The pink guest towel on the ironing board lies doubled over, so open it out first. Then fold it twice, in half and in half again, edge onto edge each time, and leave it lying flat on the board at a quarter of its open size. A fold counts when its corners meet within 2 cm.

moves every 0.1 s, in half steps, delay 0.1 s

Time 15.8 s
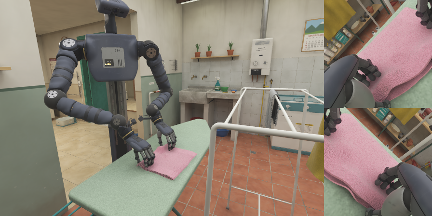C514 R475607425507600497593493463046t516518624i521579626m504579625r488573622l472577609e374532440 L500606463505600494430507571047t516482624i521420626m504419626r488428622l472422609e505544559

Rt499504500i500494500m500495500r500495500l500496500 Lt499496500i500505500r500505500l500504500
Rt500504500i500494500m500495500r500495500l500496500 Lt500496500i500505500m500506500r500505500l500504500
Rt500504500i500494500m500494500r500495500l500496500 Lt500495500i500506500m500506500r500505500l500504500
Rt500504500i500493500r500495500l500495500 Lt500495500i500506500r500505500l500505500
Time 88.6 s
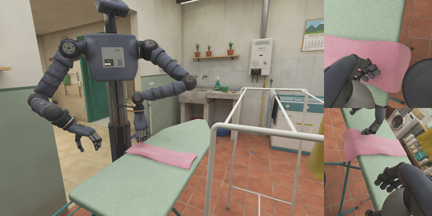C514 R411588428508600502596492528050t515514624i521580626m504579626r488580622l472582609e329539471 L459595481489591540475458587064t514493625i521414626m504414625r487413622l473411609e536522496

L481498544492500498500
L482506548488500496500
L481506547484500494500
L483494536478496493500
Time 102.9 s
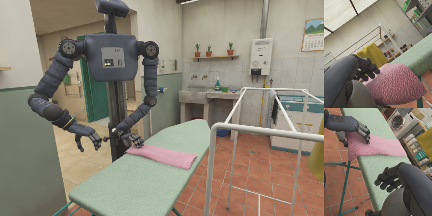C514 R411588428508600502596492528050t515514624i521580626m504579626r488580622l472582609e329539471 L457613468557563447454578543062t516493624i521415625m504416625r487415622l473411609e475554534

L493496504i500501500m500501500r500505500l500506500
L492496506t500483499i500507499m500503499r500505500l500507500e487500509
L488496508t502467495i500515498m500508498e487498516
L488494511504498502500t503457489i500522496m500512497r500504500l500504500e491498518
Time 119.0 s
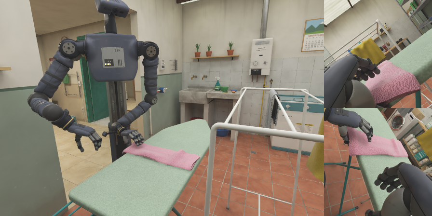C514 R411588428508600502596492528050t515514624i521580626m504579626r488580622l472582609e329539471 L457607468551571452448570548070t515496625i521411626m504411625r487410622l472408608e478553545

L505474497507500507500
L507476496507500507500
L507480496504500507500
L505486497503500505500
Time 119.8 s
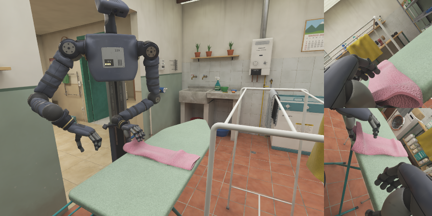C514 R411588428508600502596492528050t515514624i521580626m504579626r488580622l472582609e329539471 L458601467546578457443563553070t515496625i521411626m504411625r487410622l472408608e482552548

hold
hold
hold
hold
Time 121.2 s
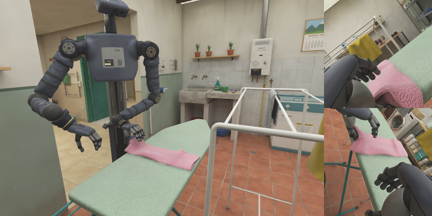C514 R411588428508600502596492528050t515514624i521580626m504579626r488580622l472582609e329539471 L458600467546578457443563553060t515491625i521414626m504418625r487416622l472416609e482552549

L503498501t500496500i500503500m500505500r500505500l500504500
L503496501t500496500m500505500r500505500l500504500
Lt500496500i500503500m500505500r500505500l500504500
Lt500496500i500503500m500505500r500505500l500504500
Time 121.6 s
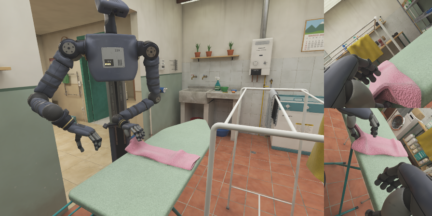C514 R411588428508600502596492528050t515514624i521580626m504579626r488580622l472582609e329539471 L459600468546577457443563552051t515487625i521417626m504425625r487422622l472421609e483552549

L498500501t500496500i500504500m500505500r500506500l500504500
L498502504t500496500i500505500m500505500r500506500l500504500
L498502504t500495500i500506500m500505500r500506500l500505500
L497502502t499495500i500506500m500505500r500506500l500504500
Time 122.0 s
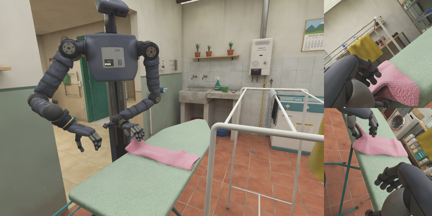C514 R411588428508600502596492528050t515514624i521580626m504579626r488580622l472582609e329539471 L459600468546577457443563553041t516482625i521422626m504431625r487429622l472426609e482552549

L497504502t499495500i500507500m500505500r500506500l500505500
L497504502t500495500i500507500m500505500r500506500l500505500
L497504502t500494500i500507500m500505500r500506500l500505500
L497502502t500494500i500507500m500505500r500506500l500505500
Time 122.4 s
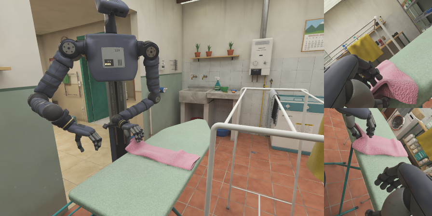C514 R411588428508600502596492528050t515514624i521580626m504579626r488580622l472582609e329539471 L458601468546577457443563552028t515477625i521430626m504437625r487436622l472432609e482552549

L496502505t500494500i500507500m500505500r500506500l500506500
L496502505t500494500i500507500m500505500r500506500l500506500
L497504502t500494500i500508500m500505500r500506500l500506500
L497504502t500494500i500508500m500505500r500506499l500506500
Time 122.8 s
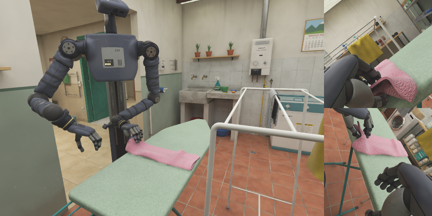C514 R411588428508600502596492528050t515514624i521580626m504579626r488580622l472582609e329539471 L457601469546577457443563552015t515470625i521438626m504443625r487444622l472439609e481552549

L497504502t500493500i500508499m500505500r500506499l501506500
L498504504t501492500i500509499m500506500r500506500l501506500
L498502504t501491499i500509498m500506499r500505500l500506500
Lt501495499i500510498m500507499l500506500
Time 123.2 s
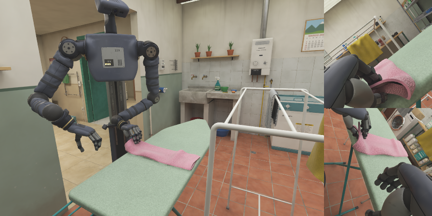C514 R411588428508600502596492528050t515514624i521580626m504579626r488580622l472582609e329539471 L457602470546577457443563552008t514468626i521444627m504447627r487450622l473446610e480552549

L498502501t501488497i500507498m500504498
Lt501483495i499509497m500505497
Lt501481495i499509497
hold
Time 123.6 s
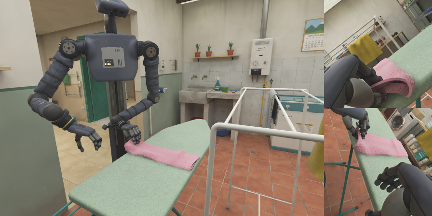C514 R411588428508600502596492528050t515514624i521580626m504579626r488580622l472582609e329539471 L456602470546577457443563553006t515467626i522445627m504447627r487452622l472451610e480552549

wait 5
L500496500
L500492500
L500486500
L501484502
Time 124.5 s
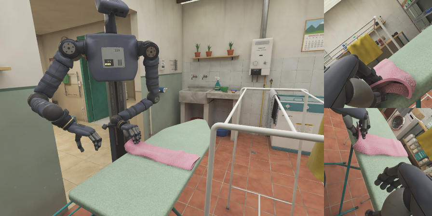C514 R411588428508600502596492528050t515514624i521580626m504579626r488580622l472582609e329539471 L456601470546577457443563552006t515467626i522445627m504447627r487452622l472451610e481552550

L501488502
L500496500
hold
hold
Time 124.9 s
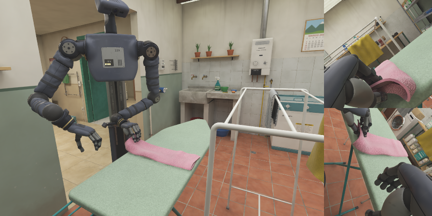C514 R411588428508600502596492528050t515514624i521580626m504579626r488580622l472582609e329539471 L457599470546577457443563553006t515467626i522445627m504447627r487452622l472451610e481551550

L500494500504500502500e508500497
L502486499507500507500
L505474497512500514500
L507466496517498518500
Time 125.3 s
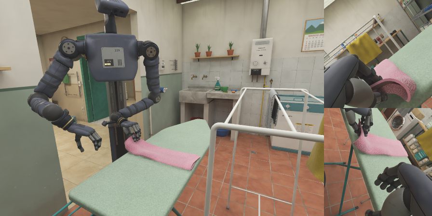C514 R411588428508600502596492528050t515514624i521580626m504579626r488580622l472582609e329539471 L457597470542582461440558556006t514468626i522445627m504447627r487452622l472451610e483551551

L508460494521498520500
L510456493523498523500
L517458489522498526500
L526460485522496526500
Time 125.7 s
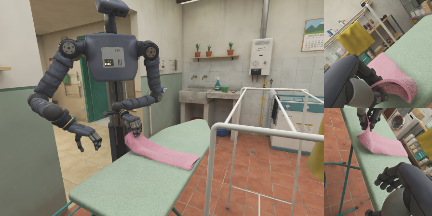C514 R411588428508600502596492528050t515514624i521580626m504579626r488580622l472582609e329539471 L459588469528593475431537562006t514468626i522446627m504448626r487452622l472451610e485550554

L534464479521496524500i499509497
L541466475521494524500
L543470474520494523500e512506475
L538474477518496519500m500505498e513508472
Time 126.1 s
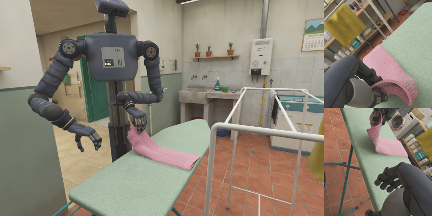C514 R411588428508600502596492528050t515514624i521580626m504579626r488580622l472582609e329539471 L466581464511599491424514564006t514469626i522447626m504448626r487452622l472451610e487551551

L529482483513498515500
L518488490507498510500t502480495
L508494497503498505500
Li499508497
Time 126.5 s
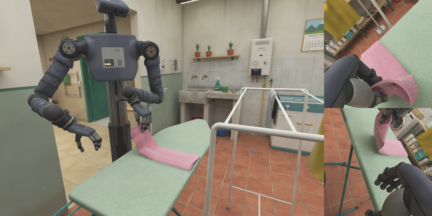C514 R411588428508600502596492528050t515514624i521580626m504579626r488580622l472582609e329539471 L470579462502600498423503563006t514469627i522447626m503449626r487452622l472451610e488552548

hold
hold
hold
L500492500502500503500
L497484502506500506500
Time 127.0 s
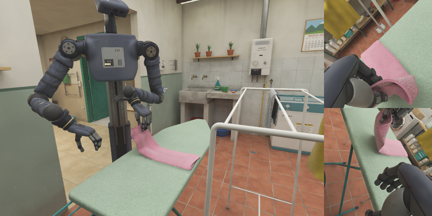C514 R411588428508600502596492528050t515514624i521580626m504579626r488580622l472582609e329539471 L470579462502600498422503563006t514469627i522447626m503449626r487452622l472451610e488552547

L493474504511500512500
L491466504514500517500
L492458503515500519500
L500458500514498517500
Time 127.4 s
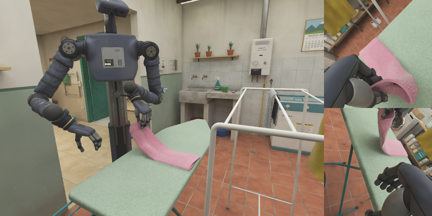C514 R411588428508600502596492528050t515514624i521580626m504579626r488580622l472582609e329539471 L468572463493600506423490563006t514469627i522447626m503449626r487452622l472451610e484553543

L514464493512496514500
L528472484509496510500e485506460
L544488475508496509500e494504466
L556506469508496509500e508502468
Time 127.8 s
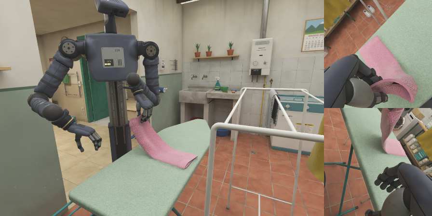C514 R411588428508600502596492528050t515514624i521580626m504579626r488580622l472582609e329539471 L472565461483598513423478560006t514469627i522448626m503449626r487453622l472451610e481554535

L569520466507494510500e520502472
L574526462506492508500e527502472
L574534462507492510500e549498472
L571540462508492512500e570492472
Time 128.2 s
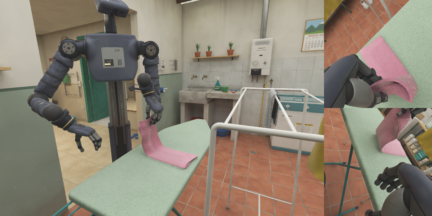C514 R411588428508600502596492528050t515514624i521580626m504579626r488580622l472582609e329539471 L486570454475595518422470555006t514469627i522448626m503449626r487453622l472451610e487554529

L570544465509492513500e570488472
L570546465509492513500e548490470
L564546466510492515500
L559546470507492514500
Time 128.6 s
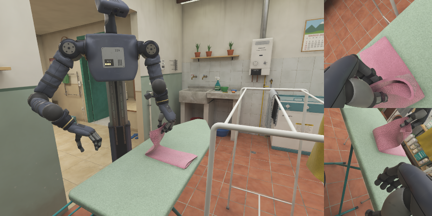C514 R412588428508600502596492528050t515514624i521580626m504579626r488580622l472582609e329539471 L500579446465591523423458548006t514469627i522448626m503449626r487453622l472451610e498552522

L550542474506494513500
L543538478507494510500
L532530486504496507500
L520520491501496504500
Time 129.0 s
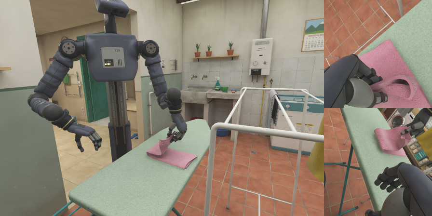C514 R411588428508600502596492528050t515514624i521580626m504579626r488580622l472582609e329539471 L510588441455586526425449542006t514469627i522448626m503449626r487453622l472451610e501551517

L509508496501498502500
hold
L500500500500500500500
L500500500
